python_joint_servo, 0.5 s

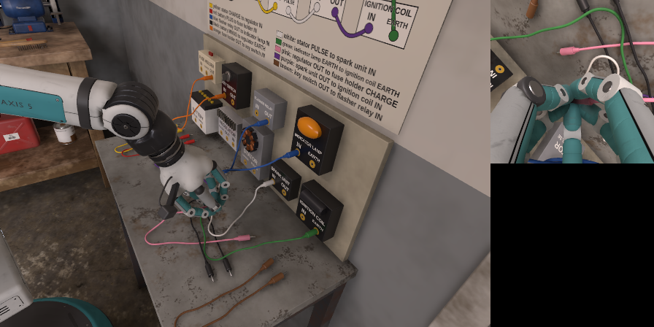R joints 41 1 99 7 51 -118, 509 -359 114, 43 -25 -87, 31 94 -12, 7, tips 0 -10 145, 12 -8 145, 5 14 145, -5 8 144, -10 -4 144. Torso joints 347. Base. Camera 216 -711 553, 59 55 -59, 71 -70 5
arm.servo_j([0.716, 0.022, 1.729, 0.124, 0.882, -2.051])
arm.gripper.move(0.007)
arm.move_thumb(0.000, -0.010, 0.145)
arm.move_index(0.012, -0.008, 0.145)
arm.move_middle(0.005, 0.014, 0.145)
arm.move_ring(-0.005, 0.008, 0.144)
arm.move_little(-0.010, -0.004, 0.144)
torso.move(0.347)
base.move(0.000, 0.000, 0.000)

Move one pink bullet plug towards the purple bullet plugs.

arm.servo_j([0.663, -0.052, 1.762, 0.146, 0.959, -2.163])
arm.gripper.move(0.000)
arm.move_thumb(0.000, -0.006, 0.143)
arm.move_index(0.003, -0.001, 0.140)
arm.move_middle(0.002, 0.004, 0.140)
arm.move_ring(-0.003, 0.003, 0.140)
arm.move_little(-0.004, -0.001, 0.141)
